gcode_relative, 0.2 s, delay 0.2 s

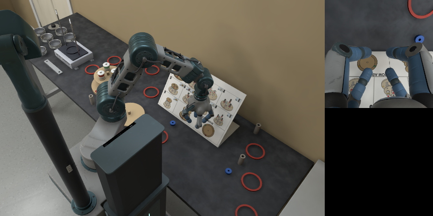R -87 -449 901, 0 0 -100, 70 -71 0, 46, tips 0 -33 157, 33 0 158, 0 33 158, -33 0 158. Base. Camera -548 265 1907, 47 -48 -74, -72 -70 0

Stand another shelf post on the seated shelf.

G91 G1 X-47.8 Y-5.2 Z-2.4
